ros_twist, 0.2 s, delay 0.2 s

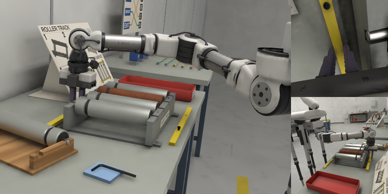R 839 -106 24, 0 -1 -100, -100 0 0, 17. Base. Camera 353 880 377, 24 -93 -27, -96 -27 9

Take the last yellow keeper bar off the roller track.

twist: {linear: {x: 0.001, y: 0.002, z: 0.002}, angular: {x: 0.01, y: -0.01, z: 0.01}}
gripper: {position: 0.031}
cmd_vel: {linear: {x: 0.000, y: 0.000}, angular: {z: 0.00}}
